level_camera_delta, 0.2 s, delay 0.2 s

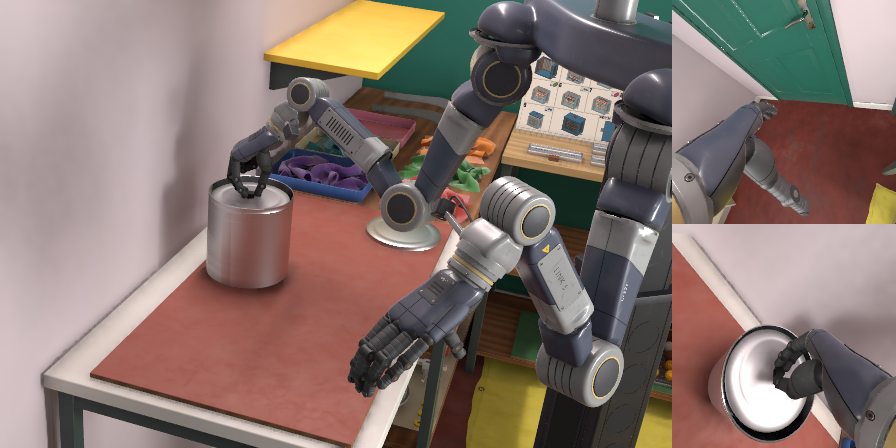R -110 715 1672, 6 100 7, -100 6 0, 11, tips 15 32 124, 24 58 125, 7 59 124, -10 43 56, -22 42 51. L 147 609 906, 0 100 0, 86 0 50, 96, tips 15 29 113, 21 -123 113, 4 -123 114, -13 -124 111, -29 -119 91. Base. Camera 910, 4 42 91, 100 -9 0

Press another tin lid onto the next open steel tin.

R501497500500500499489t502512497i499494498m499498499r500500500l500500500 L500500500t499500500i500500500m500500500r500500500l500499499 B500500500
